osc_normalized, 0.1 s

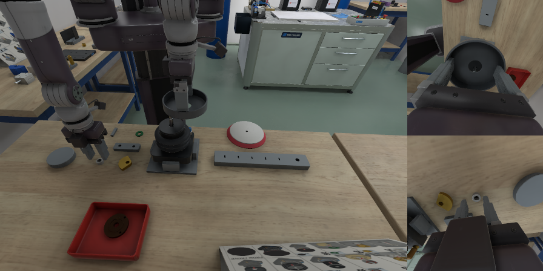R 371 -267 38, 0 0 -100, -35 -94 -1, 37. L 419 18 219, 0 0 -100, 94 -35 0, 92. Base. Camera 851 -71 499, -69 23 -68, 30 95 2

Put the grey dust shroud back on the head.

[0.000, 0.000, 0.000, 0.000, 0.000, 0.000, 0.22, -0.014, -0.076, -0.020, 0.000, 0.000, 0.000, -1.00, 0.000, 0.000, 0.000]
